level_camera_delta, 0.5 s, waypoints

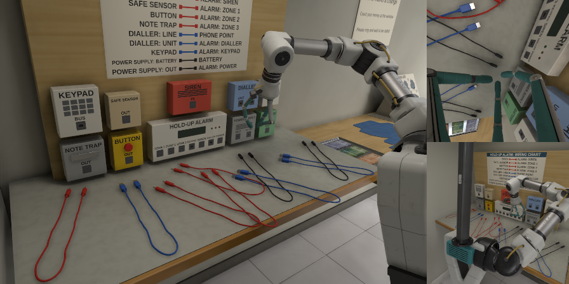R 172 355 1014, -10 94 32, -29 -34 89, 19, tips 0 -19 167, 13 7 197, -13 7 197. Base. Camera 495, 2 39 92, 100 -5 0

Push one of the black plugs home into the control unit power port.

R473563509501503501504t500500500i503501502m497501502 B500500500
